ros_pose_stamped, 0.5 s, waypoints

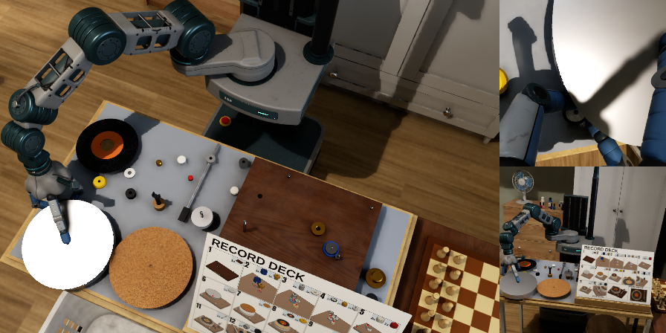R 636 -279 792, 17 16 -97, 69 -72 0, 16, tips 0 -18 155, 116 0 145, 0 17 154, -121 0 140. Base. Camera 907 370 2053, -41 -18 -89, -42 91 1
pose: {position: {x: 0.6356, y: -0.2791, z: 0.7923}, orientation: {x: -0.921, y: -0.371, z: -0.111, w: 0.044}}
gripper: {position: 0.0157}
thumb: {thumb_x: 0.0000, thumb_y: -0.0182, thumb_z: 0.1549}
index: {index_x: 0.1164, index_y: 0.0000, index_z: 0.1445}
middle: {middle_x: 0.0000, middle_y: 0.0165, middle_z: 0.1544}
ring: {ring_x: -0.1210, ring_y: 0.0000, ring_z: 0.1404}
base: {forward: 0.0000, left: 0.0000, turn_left: 0.000}

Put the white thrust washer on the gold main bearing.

pose: {position: {x: 0.6273, y: -0.2829, z: 0.7891}, orientation: {x: -0.923, y: -0.367, z: -0.109, w: 0.045}}
gripper: {position: 0.0347}
thumb: {thumb_x: 0.0000, thumb_y: -0.0261, thumb_z: 0.1589}
index: {index_x: 0.1253, index_y: 0.0000, index_z: 0.1367}
middle: {middle_x: 0.0000, middle_y: 0.0263, middle_z: 0.1585}
ring: {ring_x: -0.1245, ring_y: 0.0000, ring_z: 0.1376}
base: {forward: 0.0001, left: 0.0000, turn_left: 0.001}
